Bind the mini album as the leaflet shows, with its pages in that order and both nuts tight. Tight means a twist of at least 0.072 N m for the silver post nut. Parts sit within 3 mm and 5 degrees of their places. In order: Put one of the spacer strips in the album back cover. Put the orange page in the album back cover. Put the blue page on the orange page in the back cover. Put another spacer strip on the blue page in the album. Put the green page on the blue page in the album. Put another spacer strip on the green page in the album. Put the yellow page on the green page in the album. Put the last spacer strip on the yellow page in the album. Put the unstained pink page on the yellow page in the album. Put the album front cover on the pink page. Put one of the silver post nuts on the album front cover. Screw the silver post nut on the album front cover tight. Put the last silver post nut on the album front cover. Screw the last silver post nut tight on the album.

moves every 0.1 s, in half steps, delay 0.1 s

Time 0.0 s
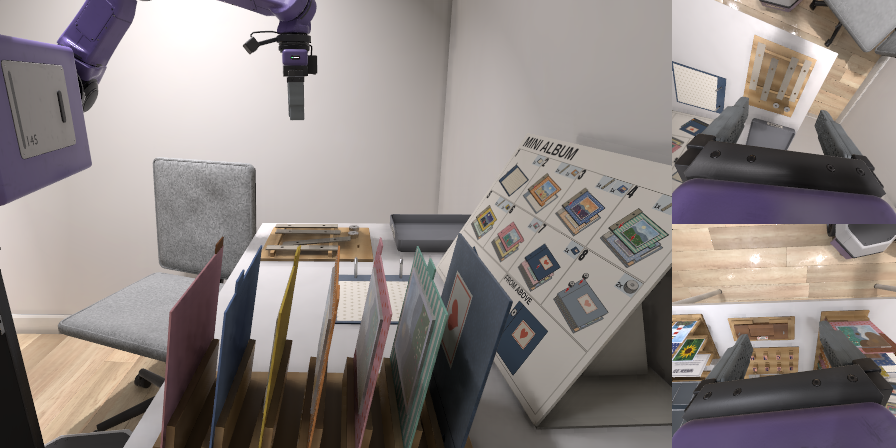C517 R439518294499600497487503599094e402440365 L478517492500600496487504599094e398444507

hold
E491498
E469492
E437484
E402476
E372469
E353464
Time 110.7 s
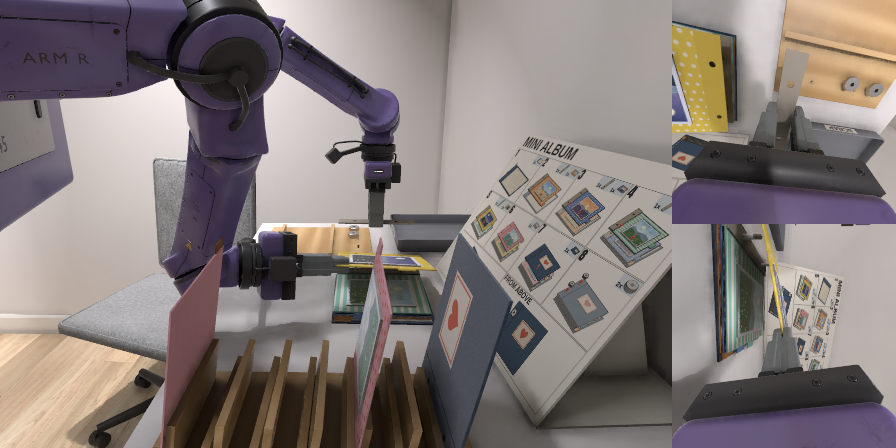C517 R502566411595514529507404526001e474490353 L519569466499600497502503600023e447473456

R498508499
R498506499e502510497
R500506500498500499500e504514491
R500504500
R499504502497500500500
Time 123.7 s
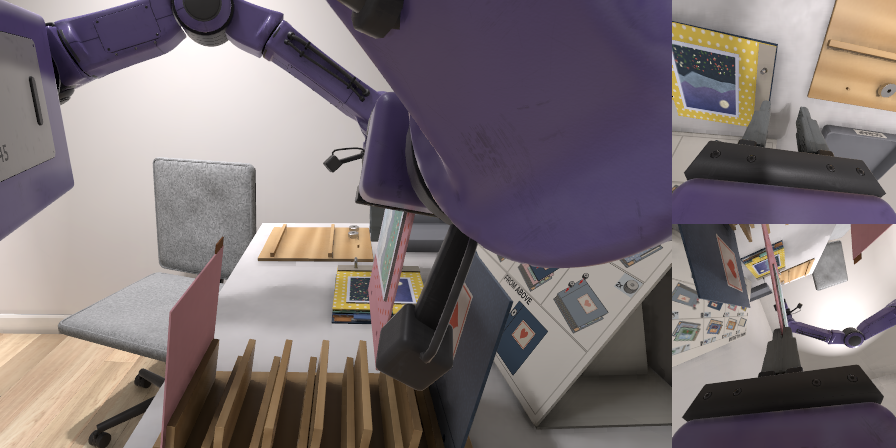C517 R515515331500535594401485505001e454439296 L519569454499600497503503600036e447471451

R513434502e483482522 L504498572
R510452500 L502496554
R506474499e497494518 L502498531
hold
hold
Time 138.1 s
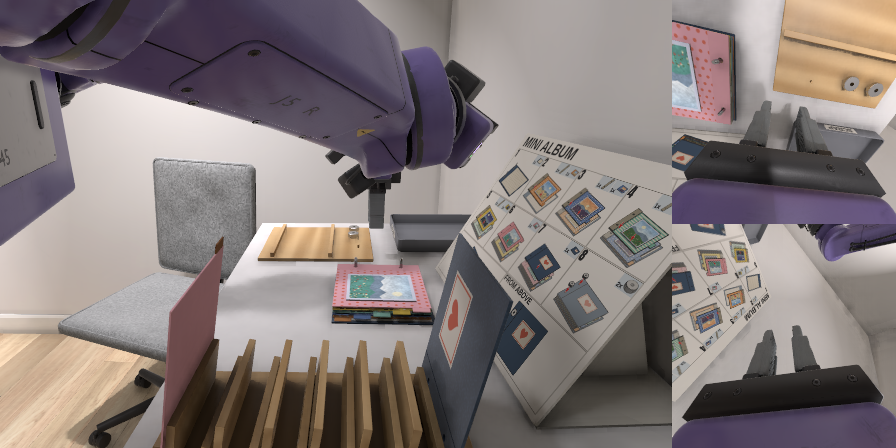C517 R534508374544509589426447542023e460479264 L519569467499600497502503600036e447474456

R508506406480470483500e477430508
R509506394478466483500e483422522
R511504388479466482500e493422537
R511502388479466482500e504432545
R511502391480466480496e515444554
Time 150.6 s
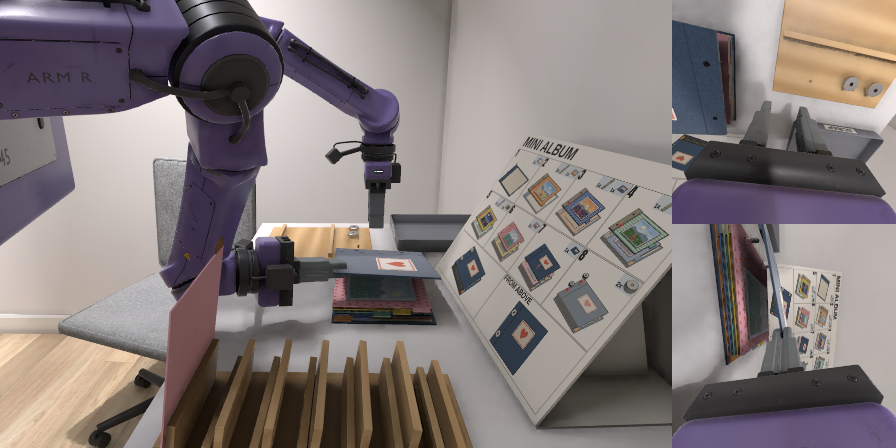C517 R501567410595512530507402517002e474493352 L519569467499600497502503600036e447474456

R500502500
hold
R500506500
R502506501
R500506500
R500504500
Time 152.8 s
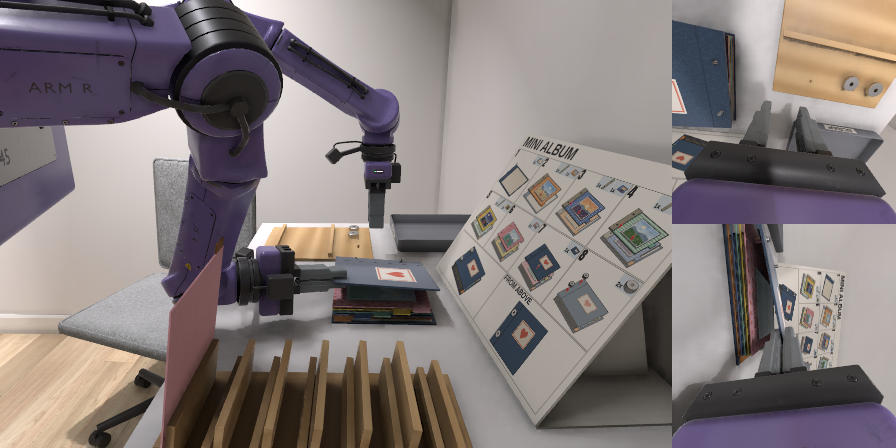C517 R501571410595512530507402517013e474496353 L519569467499600497502503600036e447474456

hold
R498498499500500500508
hold
hold
R500500500
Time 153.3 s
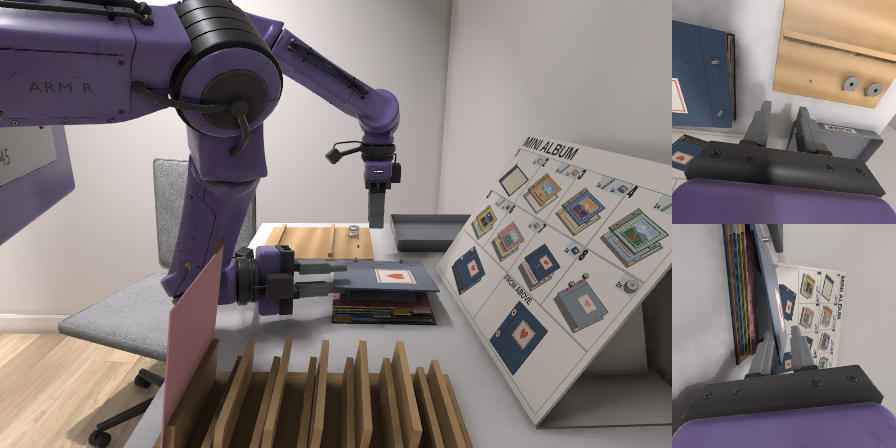C517 R501571410595512530507402517022e474496353 L519569467499600497502503600036e447474456

R500500500500500500508
hold
hold
hold
R500500500500500500508
hold
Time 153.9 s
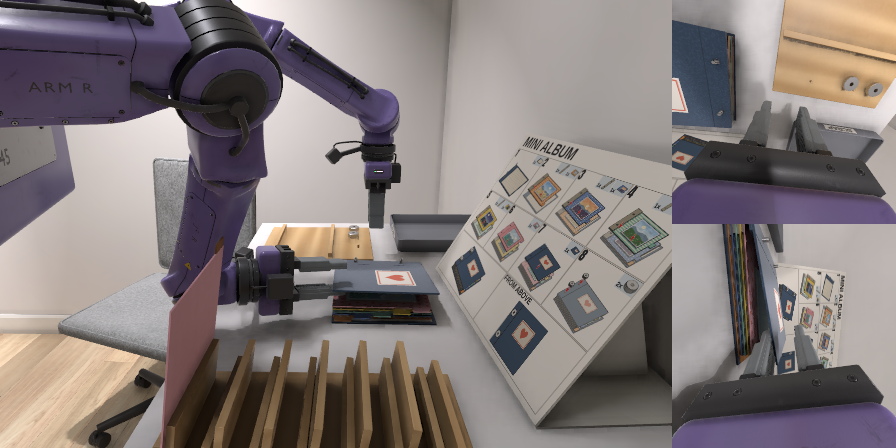C517 R501571410595512530507402517038e474496353 L519569467499600497502503600036e447474456

hold
hold
R500500500500500500506
hold
hold
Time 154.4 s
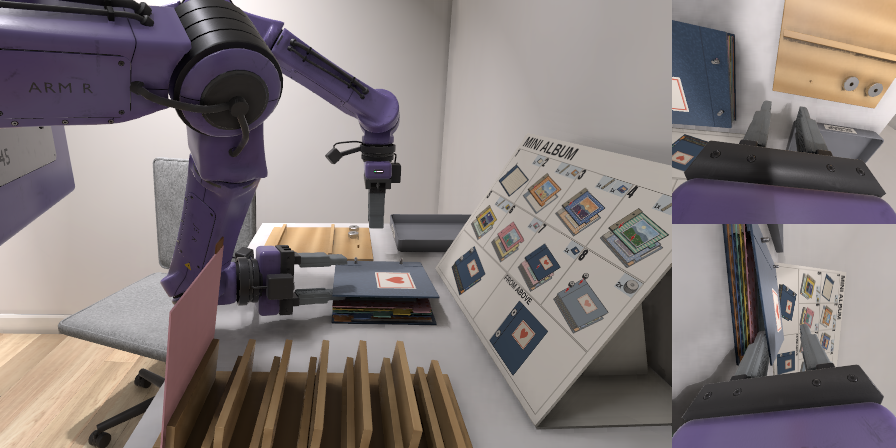C517 R501571410595512530507402517044e474496353 L519569467499600497502503600036e447474456

hold
R497498500
R493498500
R488498499
R483500500
R478500499
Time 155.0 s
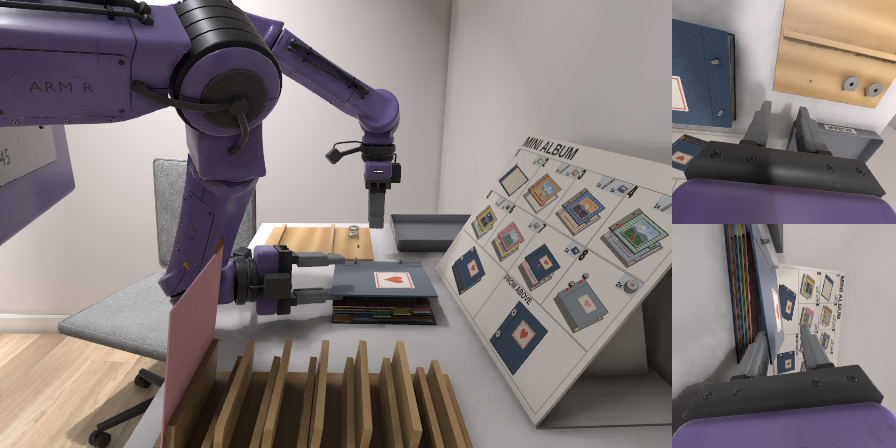C517 R500571410595512530507402517044e474496354 L519569467499600497502503600036e447474456

R474500501
R474500501
R473500503
R476500502
R479500502
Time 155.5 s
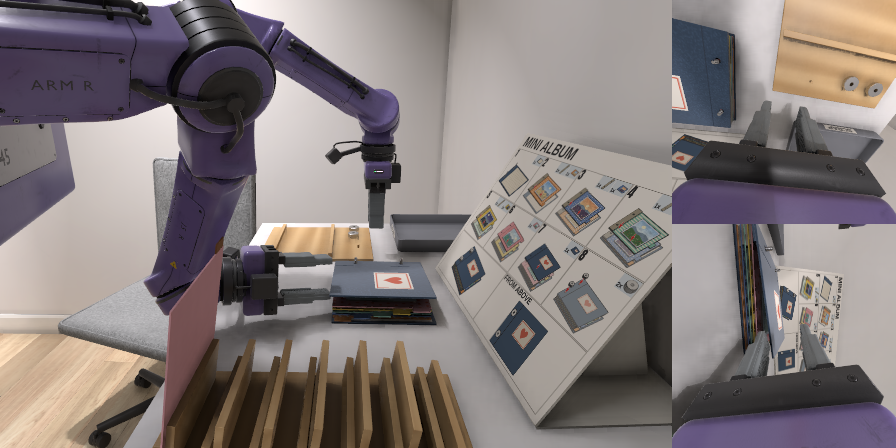C517 R494571411595512530507402517044e472495357 L519569467499600497502503600036e447474456

R487498500
hold
R497498500
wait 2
R500500500
R502500501500500500494 L499500502500498500500
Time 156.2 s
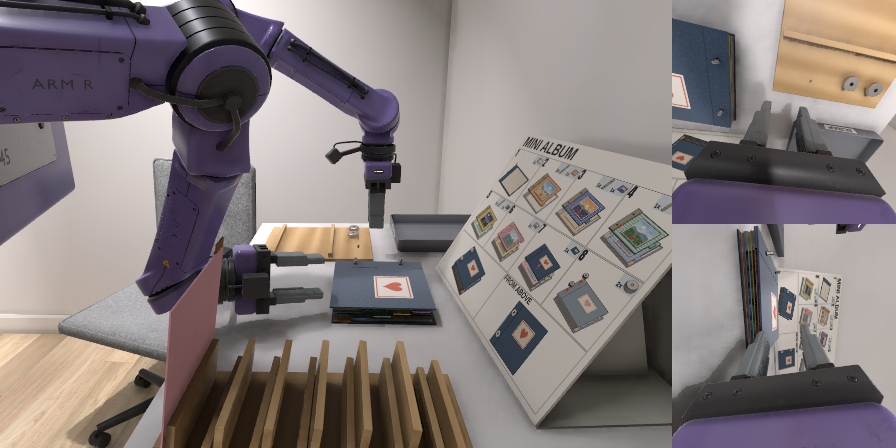C517 R492571411595512530507402517044e471495358 L519569467499600497502503600036e447474456

R503500502500502503500 L498500506500494500500
R504498505502502504493 L495502514500488500500
R504496505501504506500 L492504521500480500500
R505496506501504506494 L491506526500476500500
R505498506500504507500 L489508529500472500500
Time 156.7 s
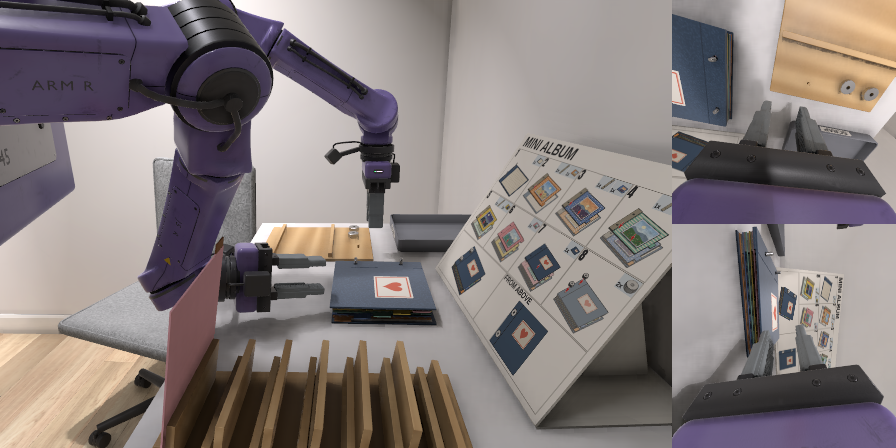C517 R493570412595514529509402517028e472495357 L518569469499600497494503600036e446474457

R504498505502504507494 L489508529500472500500
R502498507502502507500 L489508529500472500500
R504498505502504507494 L491506528500472500500
R505498506502504507500 L490506530500472500500
R507498508501504508495 L490506530500472500500
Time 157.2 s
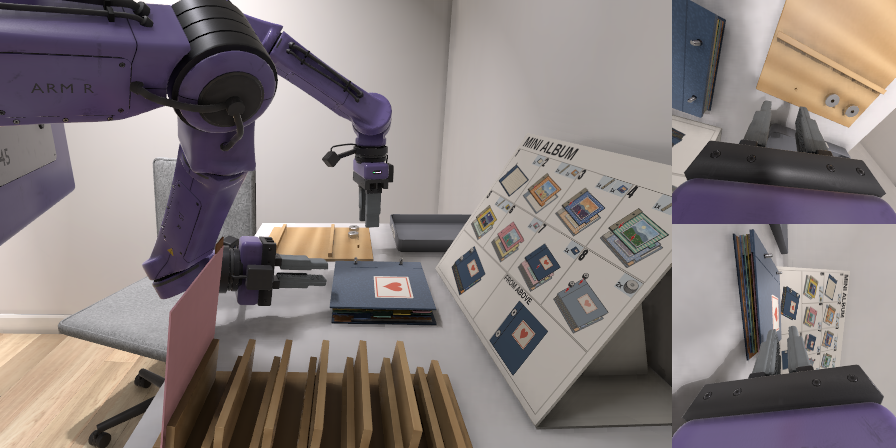C517 R494570413595519526515402515016e473495355 L516571475500600496474503596036e446475459

R512500511501504508500 L492506531500472500500
R519502512502506511500 L490508530500472500500
R524508515503506512500 L491508528500472500500
R526510515502508514497e519538464 L489506529500472500500
R528512516504508515505 L489506529500472500500
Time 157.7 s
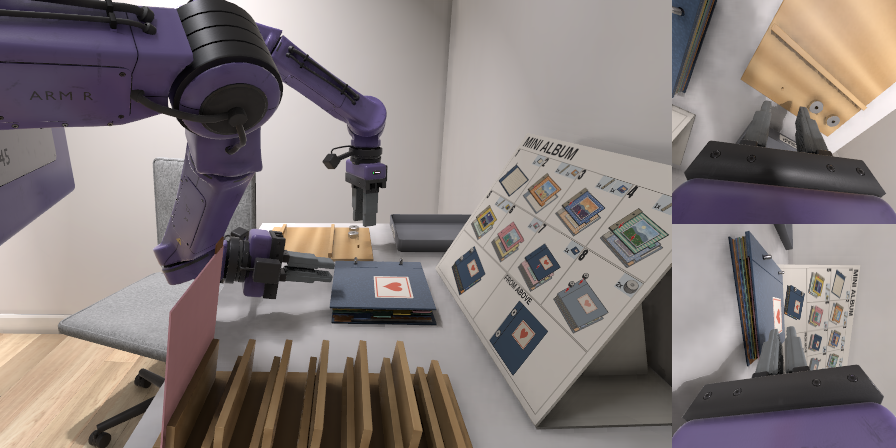C517 R497570416594525523523404513005e475498351 L515573481501600496454503589036e445476461

R528512519504508515500 L489506529500472500500
R530510520504506515500 L489504529500472500500
R528512519502506514494 L487506530500472500500
R527512517502506514500 L489508529500472500500
R526512515503506512500 L490508530500472500500
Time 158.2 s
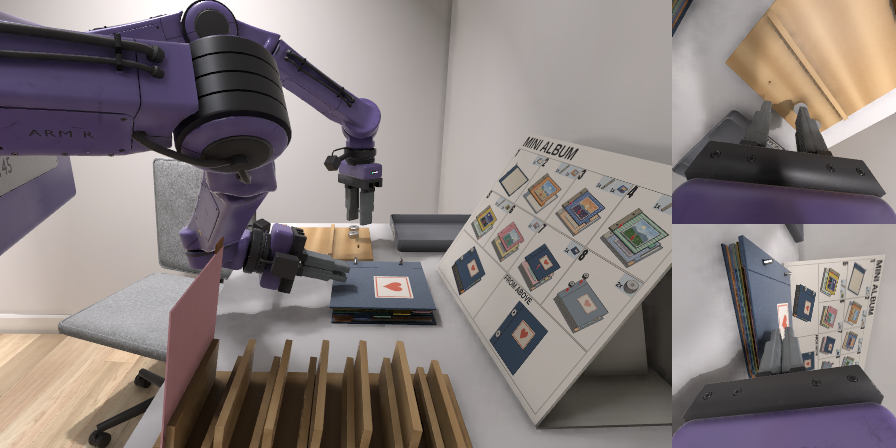C517 R503573420592535518534407510000e477505347 L512574488501600496437504577036e444477463

R524514511 L491508528502472501500
R518512506502502504500 L491514526502474501500
L492524521500478500500
L494534515500484500500
R500500500 L496536509
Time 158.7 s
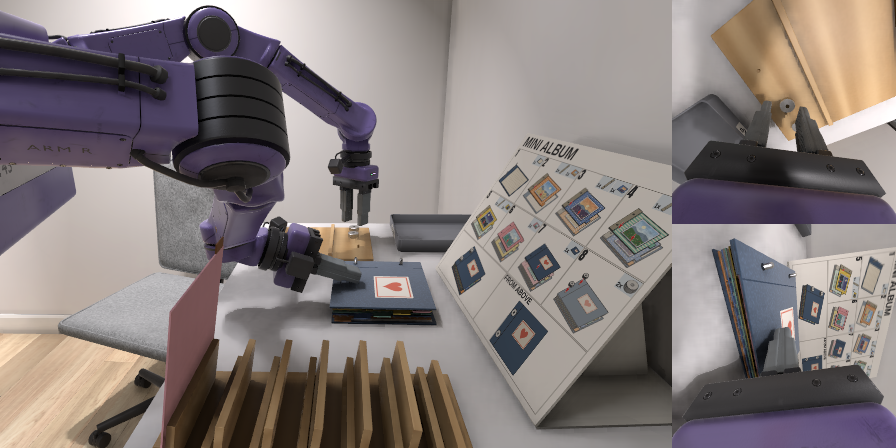C517 R508575421591540516539408508000e477508346 L511577493502600497423503564036e444480465

L499534502
L500532500
L501522498
L500514500
hold
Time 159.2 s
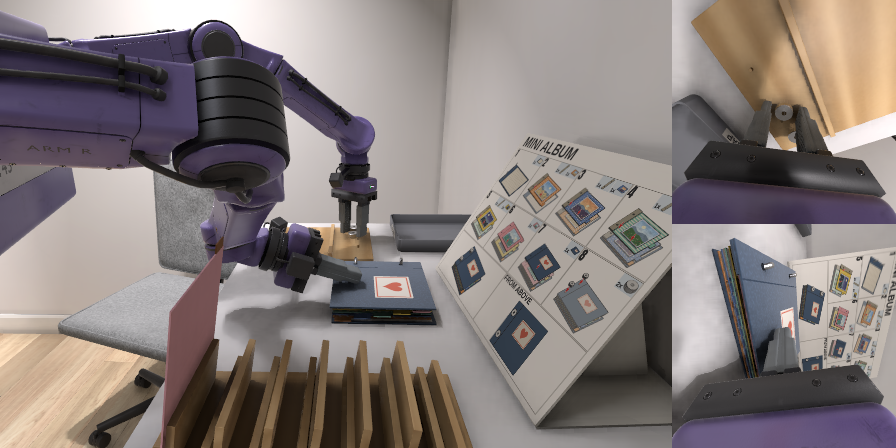C517 R508575421590540516539408508000e477508346 L511584494502600497421503562036e445485465

hold
hold
L498500499
L497500498500500500503
hold
L498500499500500500495
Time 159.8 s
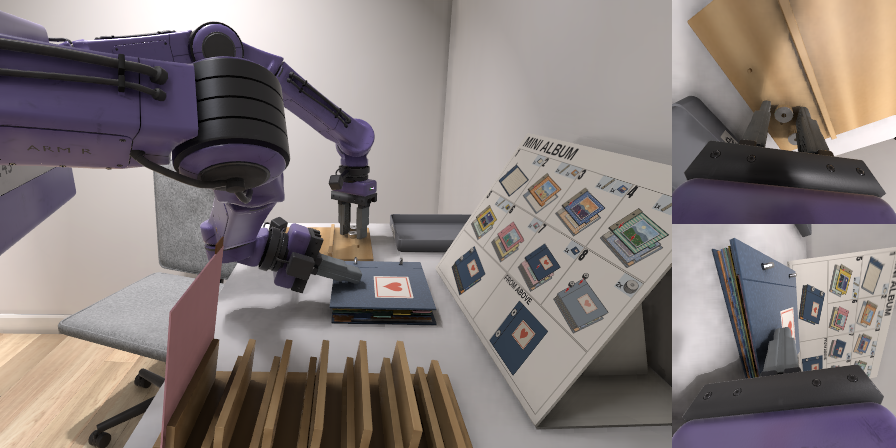C517 R508575422591539516539408508000e477508346 L510584494502600497421503562039e445484465

hold
hold
hold
L500500500500500500495
hold
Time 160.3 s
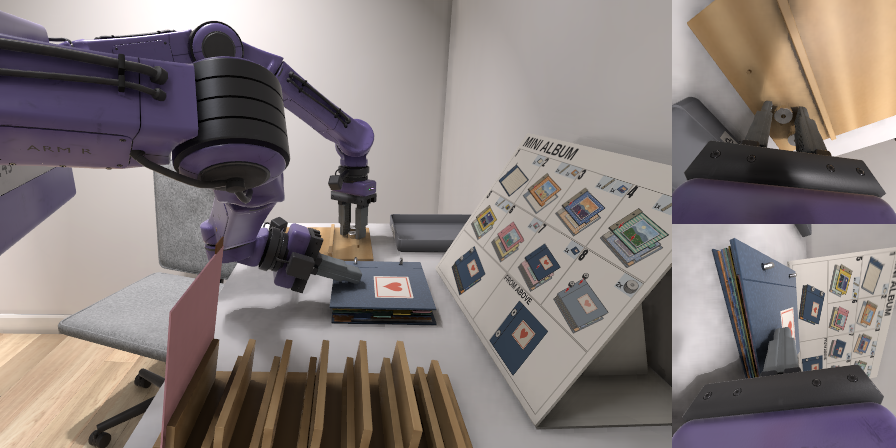C517 R508575422591539516539408508000e477508346 L510584494502600497421503562029e445484465

L500498500500500500495
hold
L500500500500500500495
hold
hold
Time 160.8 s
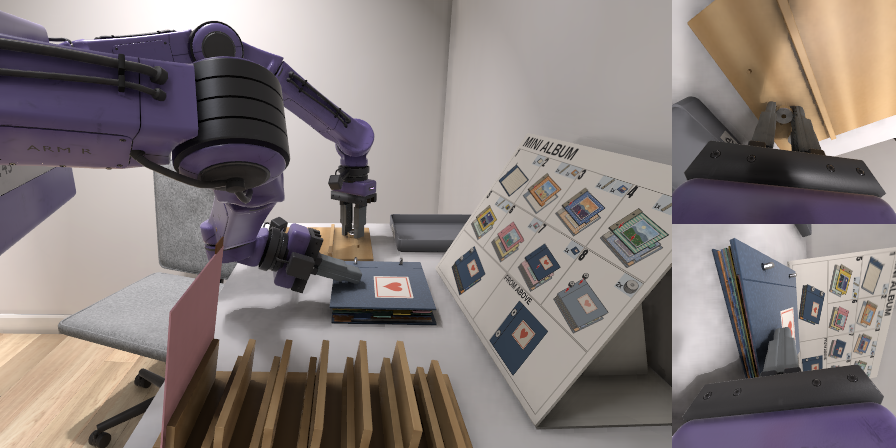C517 R508575422591539516539408508000e477508346 L510584494502600497422503562024e445484465

hold
L500488497
R503502500 L500478497
R503504500 L500468497
R501504498 L500466497
R498504499 L502464494500494500500
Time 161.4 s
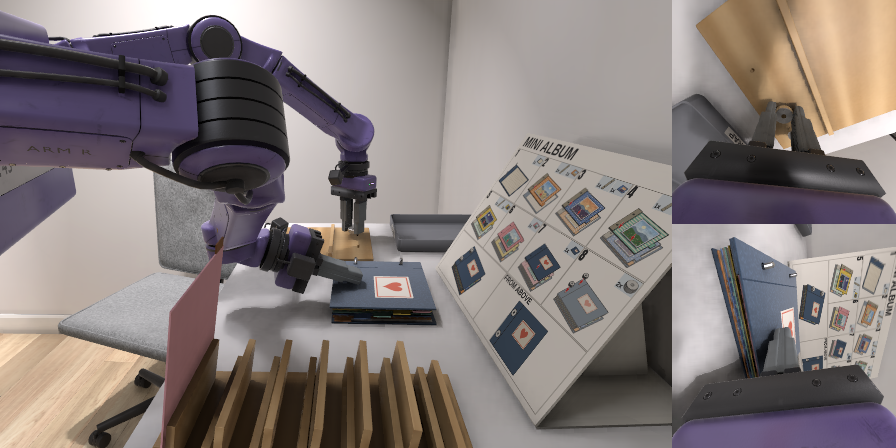C517 R508576421591539516539408508000e477508346 L510580493502600497422503562024e444481465

R498504499 L506464489500488500500
L506470482500480500500
R500502500 L508474476500476500500
R500502500 L509478472500472500500
L509476472500470500500
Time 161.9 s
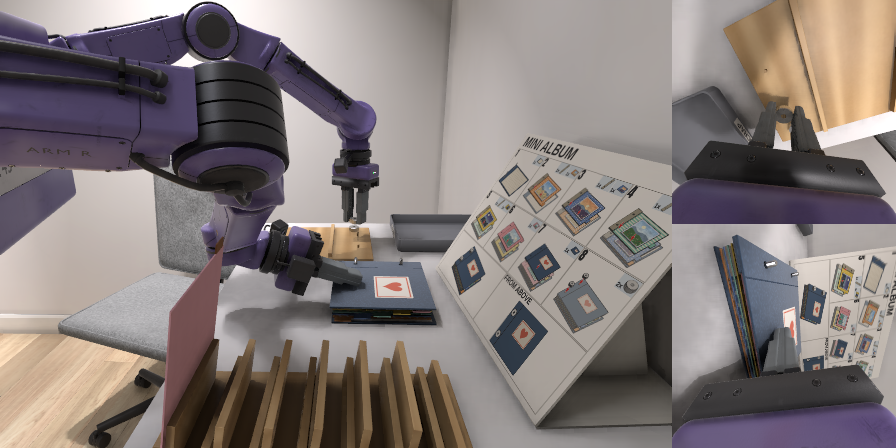C517 R508576421591539516539408508000e477508346 L512574490502600498414503551024e444476462

R500502500 L509478472500470500500
R499502502 L509480472500470500500
L510482470500470500500
L508484469500470500500
L511488466500470500500
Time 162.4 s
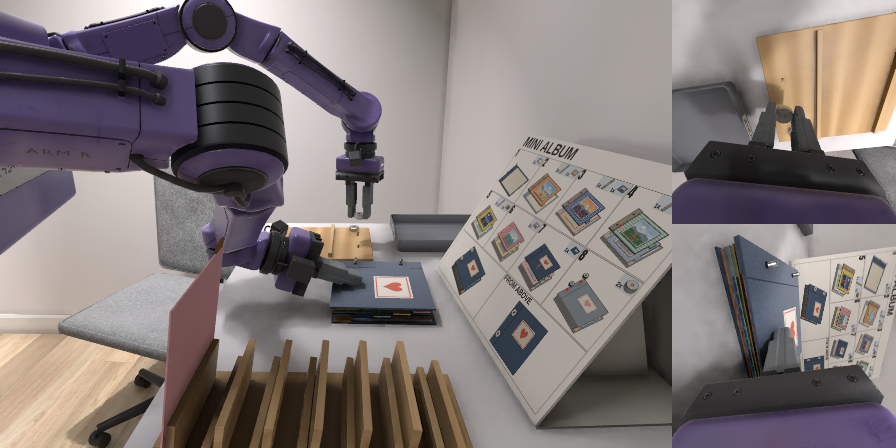C517 R508576421591539516539408508000e477509346 L514570484503600498405503530024e445473457

L512492464500470500500
L513496462500470500500
L513498462500470500500
L514498461500470500500
L516498462500470500500
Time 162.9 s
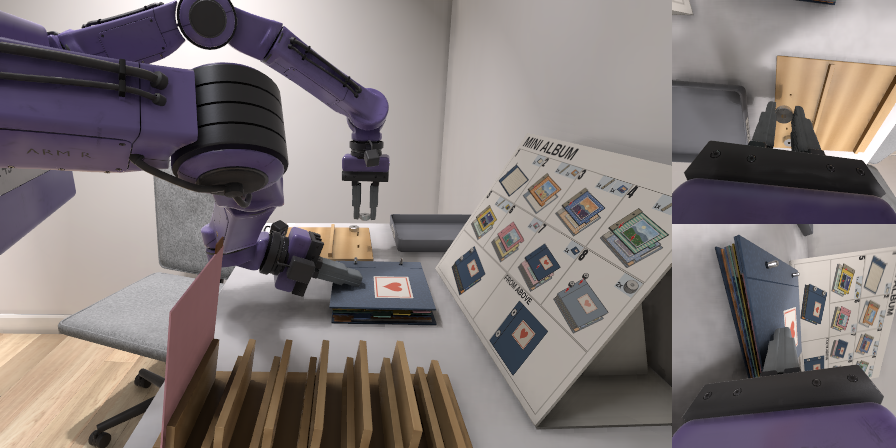C517 R508577422591539516538408508000e477509346 L518569476503600499400503508024e447473452

L517498460500470500500
L517500460500470500500
L514500461498470499500
L514502461498470499500
L513500462500470500500
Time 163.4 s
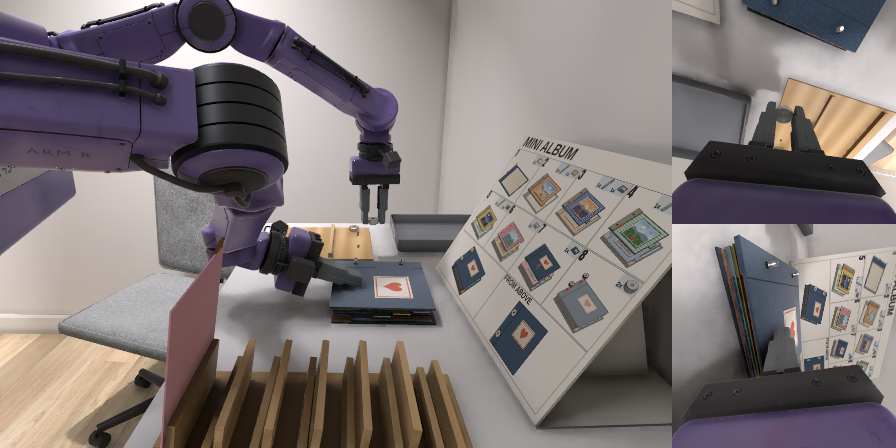C517 R508577422591539516539408508000e477509346 L521568468503600500401503485024e448474446

L514500461500470500500
L516500462500470500500
L515500459500470500500
L515502459500470500500
L515502459500470500500
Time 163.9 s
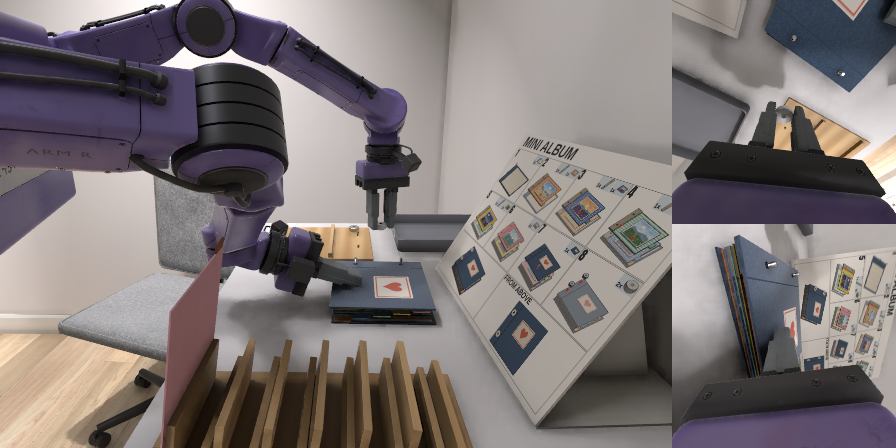C517 R508577422591539516539408508000e477509346 L525569460503600501407503463024e450476441

L514502458500470500500
L513500460500470500500
L513498460500472500500
L513500460498470499500
L515500459500470500500
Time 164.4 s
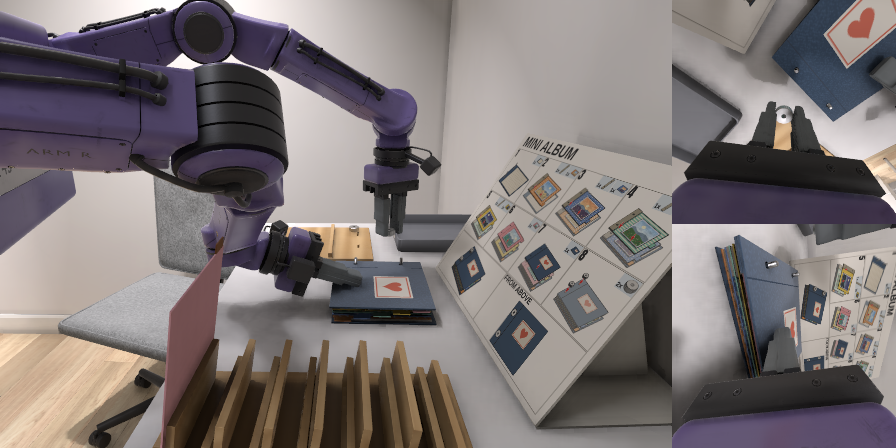C517 R508577422591539516539408508000e477509346 L528569452503600501417503444024e451479436

L514502461500470500500
L515502464500472500500
L510506470500476500500
L508508476500478500500
L506512482500482500500
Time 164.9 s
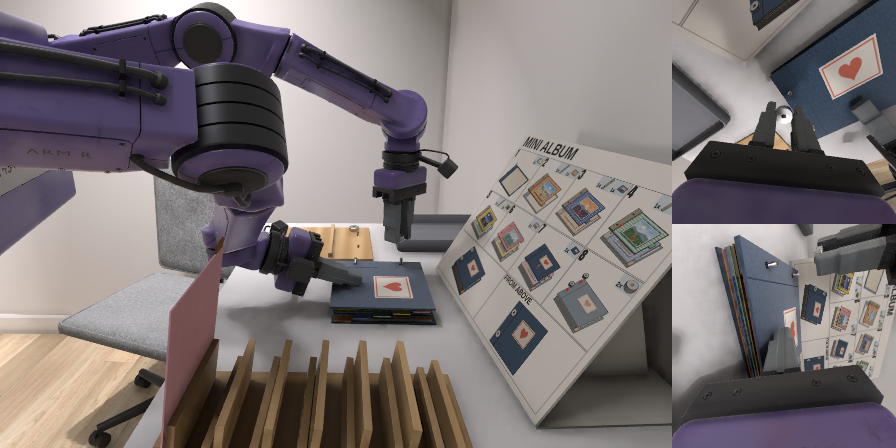C517 R508577422591539516539408508000e477509346 L530570445502600502430503428024e452483433

L504512488501484498500
L503514492500486500500
L503512492500488500500
L503512492500488500500
L502510494500488500500
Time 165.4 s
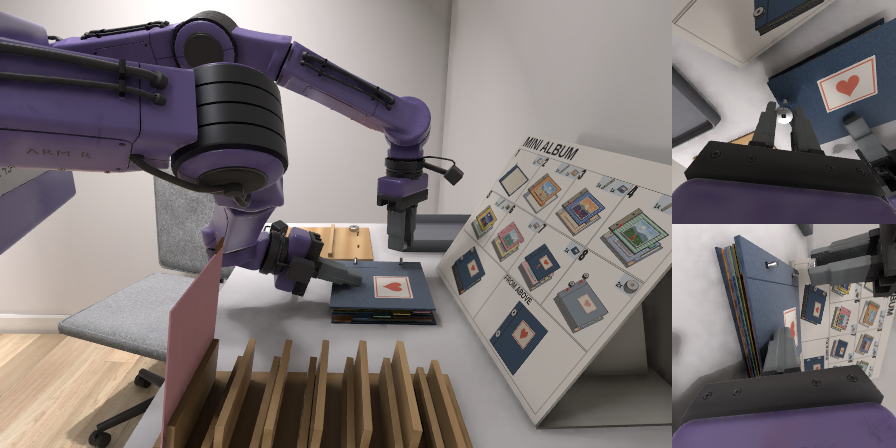C517 R508577422591539516539408508000e477509346 L531572443502600502438503421024e452486432

L502510494500490500500
hold
hold
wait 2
L500502500
L500506500
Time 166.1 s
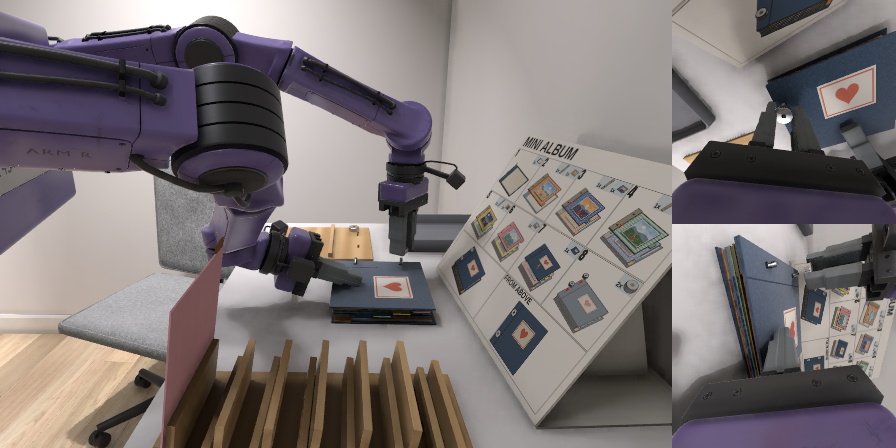C517 R508577422591539516539408508000e477509346 L532574442502600503442503419024e452487432

L500508500
L500510500
L500508500
L500508500
L500506500
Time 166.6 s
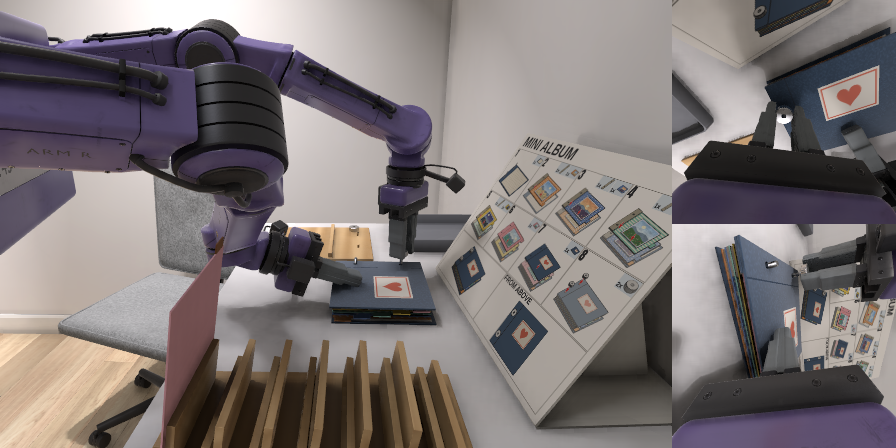C517 R508577422591539516539408508000e477509346 L532575442502600503442503419024e453488432

L500506500
L500504500
L499506502
hold
L500504500500498500500
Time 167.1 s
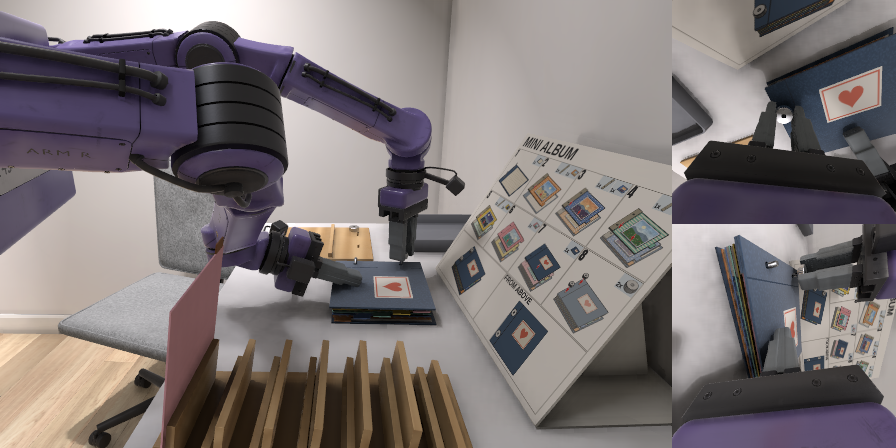C517 R508577422591539516539408508000e477509346 L532577442502600503442503419024e453489432

L500502500
hold
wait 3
L500502500
hold
L499504502
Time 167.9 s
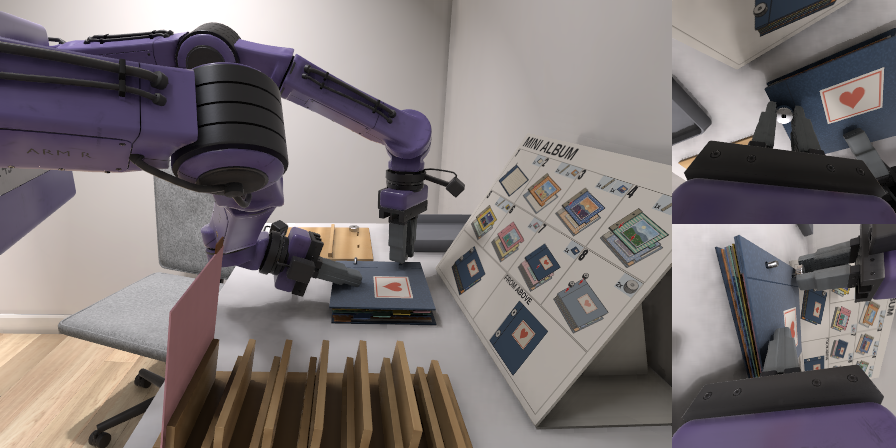C517 R508577422591539516539408508000e477509346 L532577442502600503443503418024e453489432

hold
L499504502
hold
hold
hold
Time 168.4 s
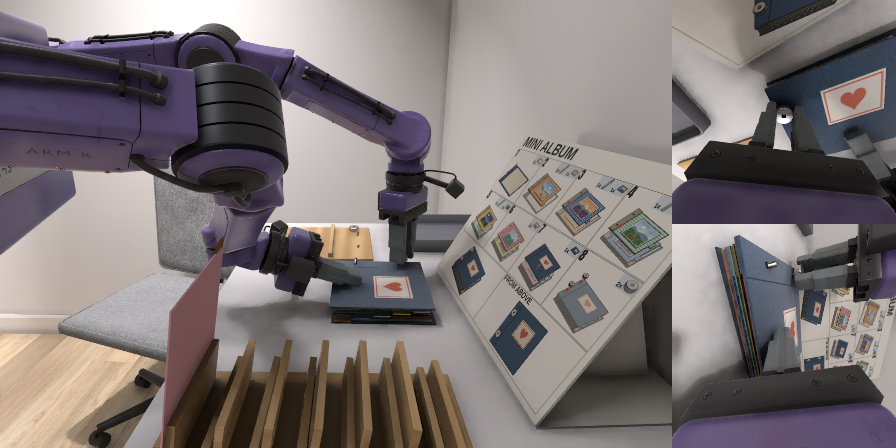C517 R508577422591539516539408508000e477509346 L532578442502600503443503418024e453490432

hold
L498502499
hold
L500504500
hold
L500504500
hold
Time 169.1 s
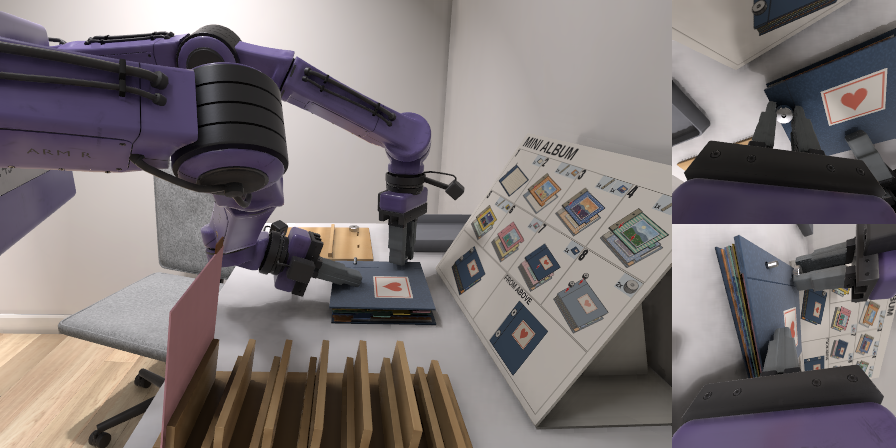C517 R508576422591539516539408508000e477509346 L532578442502600503443504418024e453490432

hold
L500502500500512500500
L500502500500524500500
L500502500500542500500
L500502500500558500500
L500502500500576500500
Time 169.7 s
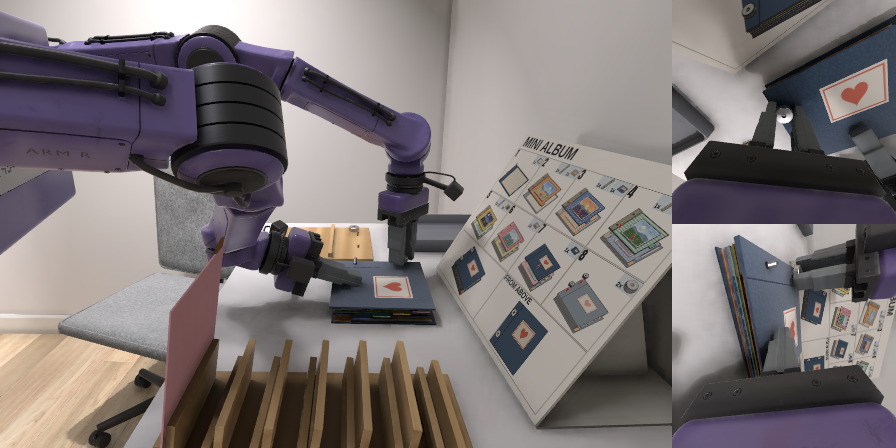C517 R508577422591539516539408508000e477509346 L532578442503600502430504428024e453490433

L500502500499590502500
L500502500499606502500
L500502500499620502500
L500502500498628499500
L502502501498630499500
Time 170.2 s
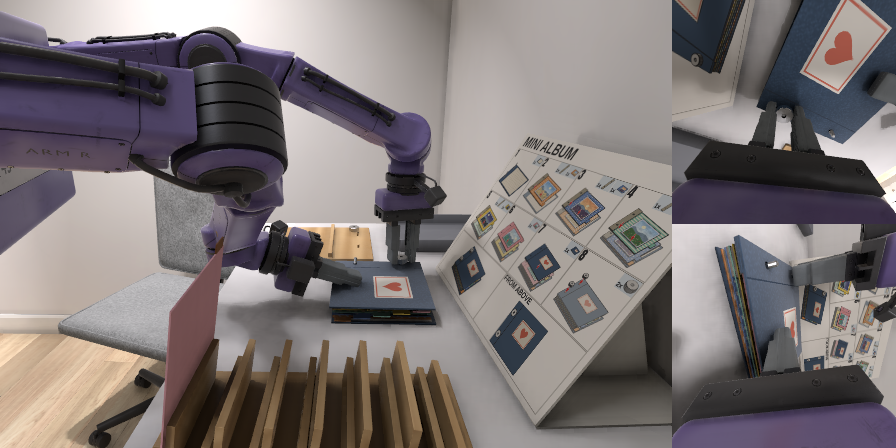C517 R508576422591539516539408508000e477509346 L531578441503600500400503494024e453490435

L503502500497630500500
L503502500500630500500
L501502498500630500500
L501502498500630500505
L501502498500632500500
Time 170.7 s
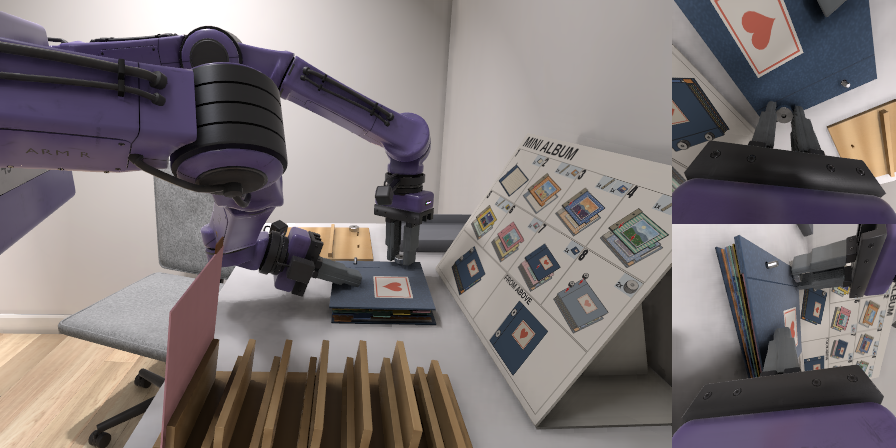C517 R508576422591539516539408508000e477509346 L530578440501600497438503578024e453489438

L501502498499632502500
L500502500499632502500
L500502500499630502500
L500502500498630499500
L500502500498630499500
